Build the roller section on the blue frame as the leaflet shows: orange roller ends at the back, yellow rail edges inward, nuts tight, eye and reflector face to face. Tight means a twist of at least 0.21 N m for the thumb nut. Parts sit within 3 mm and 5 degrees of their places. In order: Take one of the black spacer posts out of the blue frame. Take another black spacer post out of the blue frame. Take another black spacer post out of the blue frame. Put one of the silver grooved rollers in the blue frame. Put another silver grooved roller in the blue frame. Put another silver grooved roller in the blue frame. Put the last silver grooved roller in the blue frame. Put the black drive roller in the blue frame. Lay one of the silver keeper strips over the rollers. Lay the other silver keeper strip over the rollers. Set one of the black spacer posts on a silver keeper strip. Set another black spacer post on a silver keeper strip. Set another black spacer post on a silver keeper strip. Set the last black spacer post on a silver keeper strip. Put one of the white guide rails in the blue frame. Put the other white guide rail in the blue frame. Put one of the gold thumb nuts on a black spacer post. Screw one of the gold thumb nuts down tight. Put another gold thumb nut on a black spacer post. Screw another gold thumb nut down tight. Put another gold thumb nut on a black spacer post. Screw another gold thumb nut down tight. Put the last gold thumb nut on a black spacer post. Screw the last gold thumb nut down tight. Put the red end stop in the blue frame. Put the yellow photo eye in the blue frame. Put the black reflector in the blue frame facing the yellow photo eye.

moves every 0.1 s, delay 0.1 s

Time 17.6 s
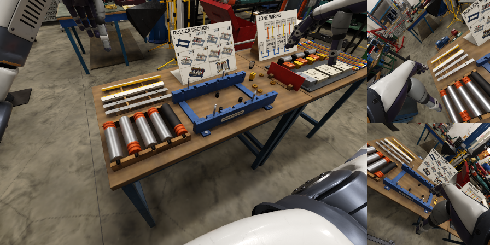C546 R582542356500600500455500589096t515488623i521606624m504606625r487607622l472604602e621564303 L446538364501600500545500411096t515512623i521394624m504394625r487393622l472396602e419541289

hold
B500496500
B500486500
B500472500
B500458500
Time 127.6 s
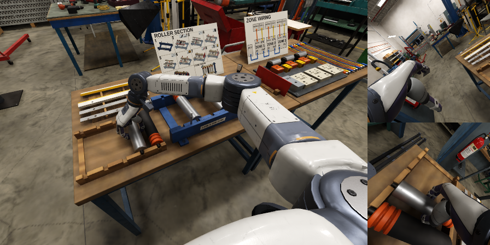C546 R449626357513599506411514456045t515518624i524578625m506578625r490540566l479539560e540568345 L367541273482591538541542419096t515512623i521394624m504394625r487393622l472396602e375551165

Rt503530491i498483497m499483495r500500497
Rt503533489i498481496m499482494l501500497
Rt503534489i498480496m499481494r500500497
Rr500500497l501501497
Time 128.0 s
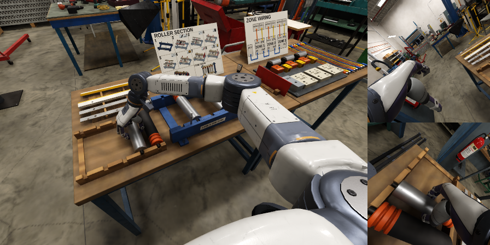C547 R449626357513599506411514456041t515521624i523576625m506577625r490540563l479539557e540568344 L367541273482591538541542419096t515512623i521394624m504394625r487393622l472396602e375551165

hold
Rr500500497l500500498
Rl500500498
hold
R500496501r500501498l500501498
R499491501
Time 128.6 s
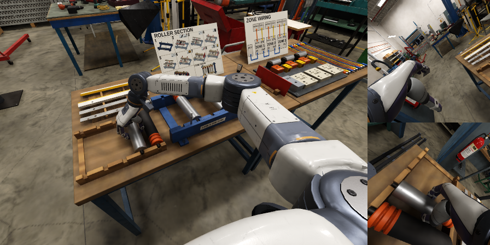C546 R449626357513599506411514456041t515520624i523576625m506576625r490540559l479540553e540568344 L367541273482591538541542419096t515512623i521394624m504394625r487393622l472396602e375551165

R499482501
R499474500r499501499l500501499
R499464499
R500457498
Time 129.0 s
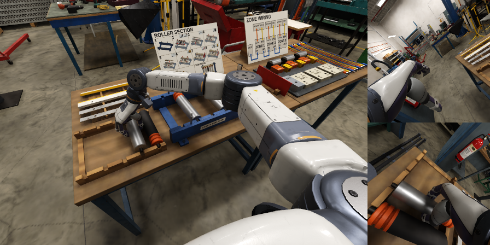C547 R449622357513599506411514456041t515520624i523576625m506576625r490541557l479541552e540565344 L367541273482591538541542419096t515512623i521394624m504394625r487393622l472396602e375551164

R507455503m500482495r500501499l500500499
R518459510
R530472520e522486502
R539486526
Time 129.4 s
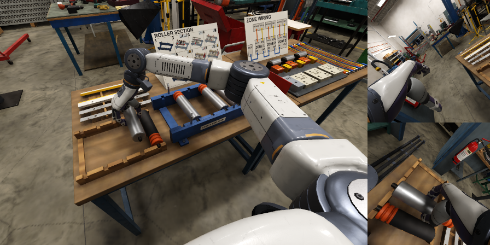C547 R452605359513599507411514456041t515520624i524576625m507576625r490542556l478542551e543559346 L367542273482591538541542419096t515512623i521394624m504394625r487393622l472396602e375551165

R545496531
R546499530e530500498
R546499528 Le501498499
R545499526e527499497
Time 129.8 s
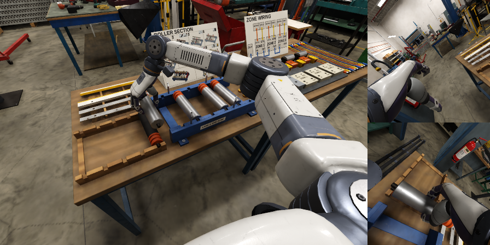C547 R466601368512599506411514456041t515520624i524576625m507576625r490542556l478542551e555557345 L367541273482591538541542419096t515512623i521394624m504394625r487393622l472396602e375550164

R541505524 Le499505502
R533508521
R521517513
R510521506
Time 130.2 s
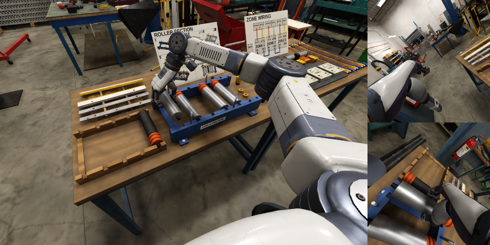C547 R484604380512599506411514456041t515520624i524576625m507576625r490542556l478542551e564558344 L367541273482591538541542419096t515512623i521394624m504394625r487393622l472396602e375550164

R502518501
R500511500
R499505499
hold
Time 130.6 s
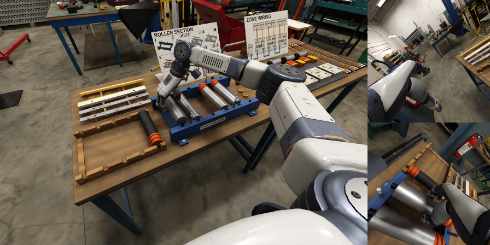C547 R487611381513599506411514456041t515520624i524576625m507576625r490542556l478542551e565561343 L367541273482591538541542419096t515512623i521394624m504394625r487393622l472396602e375550164

R500498499
hold
hold
R500499498
R499500498501501501500
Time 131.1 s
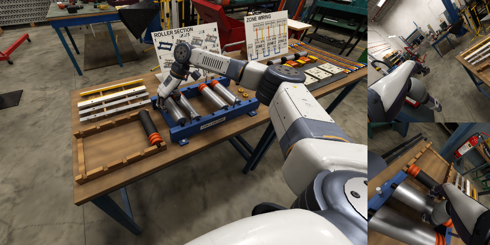C547 R487612381513599506411514456041t515520624i524576625m507576625r490542556l478542551e565562344 L367541273482591538541542419096t515512623i521394624m504394625r487393622l472396602e375550164

hold
R500498499
hold
hold
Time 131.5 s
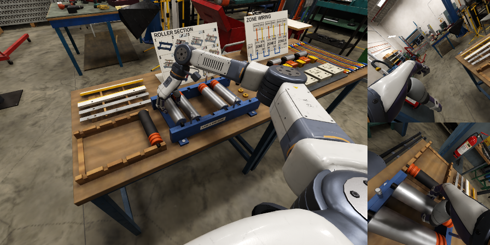C547 R487613381512599507411514457041t515520624i524576625m507576625r490542556l478542551e566562343 L367541273482591538541542419096t515512623i521394624m504394625r487393622l472396602e375550164

hold
R500500500
R500503500
R499505500
R499505499
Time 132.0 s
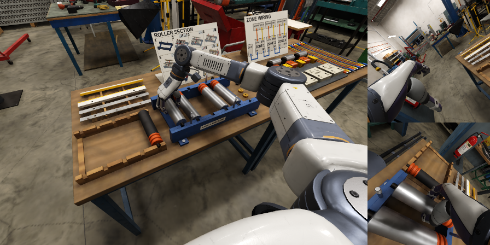C547 R487614381512599507411514457041t515520624i524576625m507576625r490542556l478542551e566562343 L367541273482591538541542419096t515512623i521394624m504394625r487393622l472396602e375550164

R499504499
R499503499
R499501500
hold
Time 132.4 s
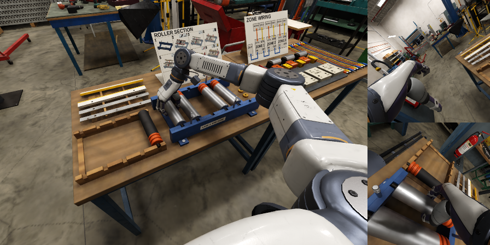C547 R486616381512599507411514457041t515520624i524575625m507576625r490542556l478542551e565564343 L367541273482591538541542419096t515512623i521394624m504394625r487393622l472396602e375550164

hold
R500498499
Rt504535488i499482496m498482495r500501500
hold
R500499499t503527492i499486497m499486496
Rt501509499i499495500m500495499r500499500
Rt500499500i499501500m501501500
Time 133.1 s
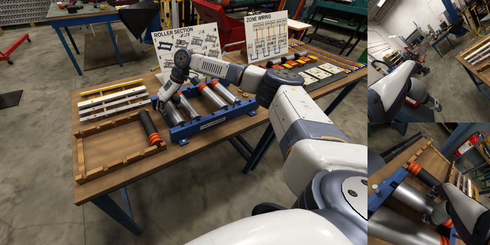C547 R486617381512599507411514457041t515520624i524576625m506576626r490543556l478542551e565564343 L367541273482591538541542419096t515512623i521394624m504394625r487393622l472396602e375550164

Rt500497500i500503500m501503500
Rt500496500i500505500m501505500
Rt500493499i500507499m500507499r500499504l500499504
Ri500504500m499504500l500499503
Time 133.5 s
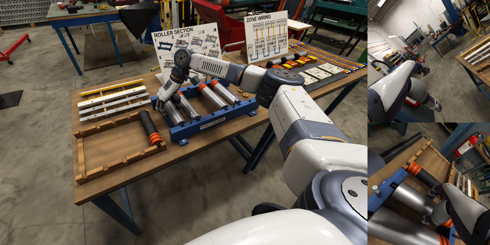C546 R486616381512599507411514457049t515516625i524580626m507580626r490542556l478541551e565564343 L367541273482591538541542419096t515512623i521394624m504394625r487393622l472396602e375550165

Rt500497500i500500499m499500500r500499507l501498506
Rt500501500i500498500r500499505l500500503
Rr500499505l500500503
Rr500500502l500500502
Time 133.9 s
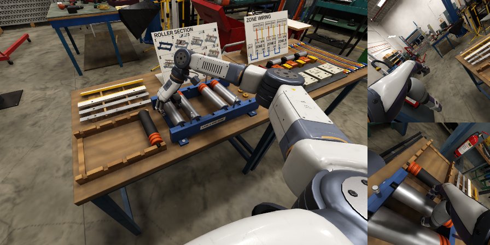C546 R486616381512599507411514457055t515512624i524581625m506582626r490540563l478540557e565564343 L367541273482591538541542419096t515512623i521394624m504394625r487393622l472396602e375550165

Rr500500502l501499503
hold
hold
R499494500
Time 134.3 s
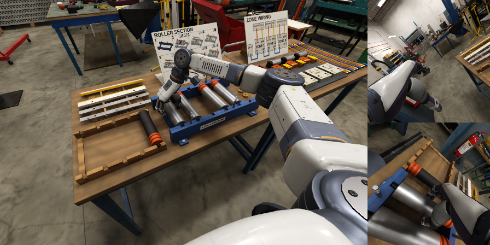C546 R486616381512599507411514457054t515513624i524581625m506581626r490540566l479539559e565564343 L367541273482591538541542419096t515512623i521394624m504394625r487393622l472396602e375550165

R498486499
R498476499
R496471499e498485502
R489469493
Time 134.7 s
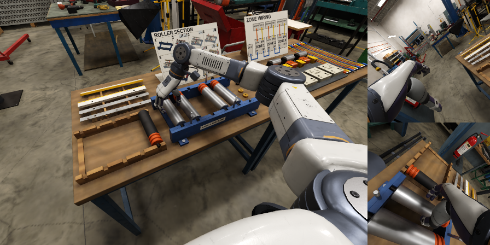C546 R486610381512599507411514457053t515513624i524581625m506581626r490540566l479539560e565562344 L367541273482591538541542419096t515512623i521394624m504394625r487393622l472396602e375550165

R479472485
R468483476
R462494471500499499500t500499500i500501500
R459503468499499499500e476498503
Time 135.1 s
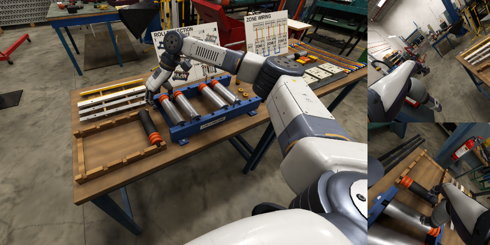C546 R478601376512599507411514457053t515513624i524581625m506581626r490540566l479539560e562557345 L367540273482591538541542419096t515512623i521394624m504394625r487393622l472396602e375550165

R460507470
R471517478
R482528486
R494531494
